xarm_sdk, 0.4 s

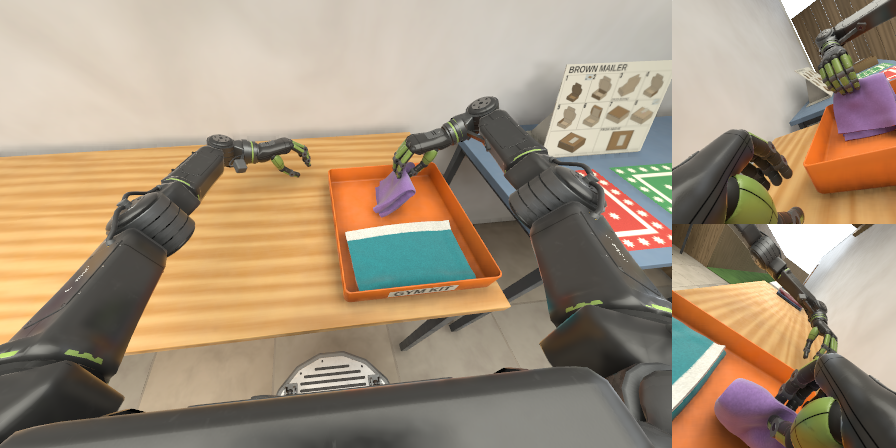R 579 -245 115, -7 34 -94, 1 94 35, 8, tips 19 39 123, 21 63 126, 4 62 125, -13 57 121, -28 58 109. L 670 49 85, 4 -58 -81, -40 74 -55, 31, tips 15 -24 124, 21 -70 125, 4 -70 125, -13 -70 122, -28 -73 109. Base. Head -5 52. Camera 100 -8 527, 61 -5 -79, -9 -100 0
right.set_servo_cartesian([578.7, -244.6, 114.6, 159.8, -4.0, -178.9])
right.set_gripper_position(73)
right.move_thumb(18.7, 39.2, 122.9)
right.move_index(21.0, 63.1, 125.7)
right.move_middle(4.0, 61.7, 125.4)
right.move_ring(-12.9, 56.6, 121.5)
right.move_little(-27.7, 57.8, 109.0)
left.set_servo_cartesian([669.6, 48.8, 85.4, -146.1, -11.8, -159.1])
left.set_gripper_position(272)
left.move_thumb(15.0, -24.0, 124.3)
left.move_index(20.9, -69.6, 125.0)
left.move_middle(4.2, -70.0, 125.0)
left.move_ring(-12.6, -70.4, 121.6)
left.move_little(-27.7, -72.6, 109.0)
base.move(0.0, 0.0, 0.0)
head.move(-5.1, 51.9)

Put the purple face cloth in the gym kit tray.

right.set_servo_cartesian([578.2, -256.4, 106.1, 161.6, -3.9, -179.1])
right.set_gripper_position(0)
right.move_thumb(17.2, 53.5, 117.3)
right.move_index(20.5, 50.3, 121.4)
right.move_middle(4.4, 56.1, 123.0)
right.move_ring(-12.8, 56.0, 121.3)
left.set_servo_cartesian([669.6, 49.0, 85.4, -146.2, -11.7, -159.1])
left.set_gripper_position(271)
left.move_thumb(15.1, -23.7, 124.4)
left.move_index(20.9, -69.1, 125.1)
left.move_middle(4.1, -70.5, 125.0)
left.move_ring(-12.7, -71.0, 121.7)
left.move_little(-27.6, -73.1, 109.0)
base.move(0.0, -0.1, 0.0)
